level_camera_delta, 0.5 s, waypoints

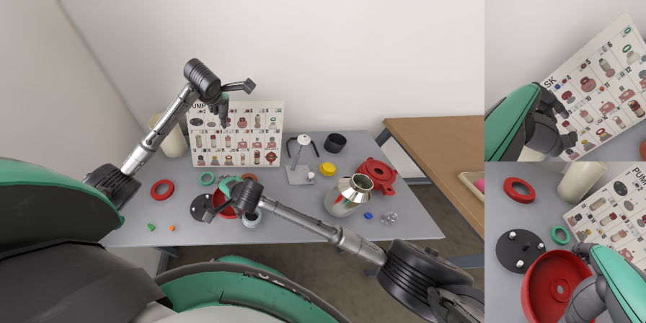R -59 543 248, 0 100 0, -53 0 85, 96, tips 15 -25 117, 22 117 117, 4 116 120, -12 113 118, -28 109 99. L -70 360 460, 0 100 -1, -5 -1 -100, 12, tips 15 -28 125, 15 -66 125, 6 -44 74, -10 -40 66, -22 -39 59. Base. Head 19 48. Camera 1343, -2 79 61, 100 2 0

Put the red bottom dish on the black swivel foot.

R389518509500499502500t498521506i497485505m502487503r502494502 L500500500500500500499t500499499i500500500m500500500l500500500 B500500500
